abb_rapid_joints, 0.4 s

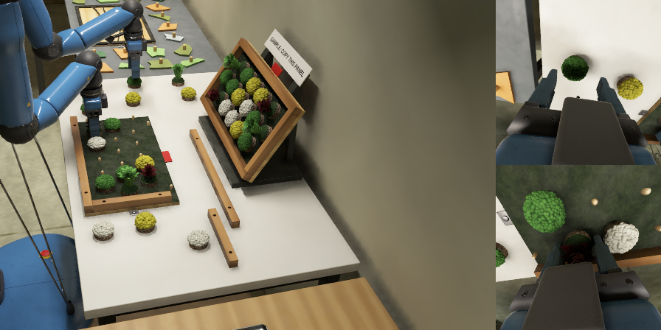R joints -50 -6 111 0 -106 50, 282 26 40, 0 -1 -100, 1 -100 1, 52. L joints 23 10 98 0 -108 -22, 462 374 69, 0 0 -100, 0 -100 0, 72. Torso joints 735. Base. Camera 172 -1651 1027, 29 78 -55, 95 -30 8
T_ROB_R: MoveAbsJ [-50.3,-6.0,111.5,-0.4,-105.6,49.8], vmax, fine, tool0;
T_ROB_R: g_MoveTo 52.5;
T_ROB_L: MoveAbsJ [22.5,10.2,98.0,-0.1,-108.2,-22.5], vmax, fine, tool0;
T_ROB_L: g_MoveTo 71.8;
Set_torso [734.6];
Set_base [0.0,0.0,0.0];

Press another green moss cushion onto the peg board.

T_ROB_R: MoveAbsJ [-50.4,-6.0,111.0,-0.4,-105.1,49.9], vmax, fine, tool0;
T_ROB_R: g_MoveTo 40.4;
Set_base [0.0,0.1,0.0];
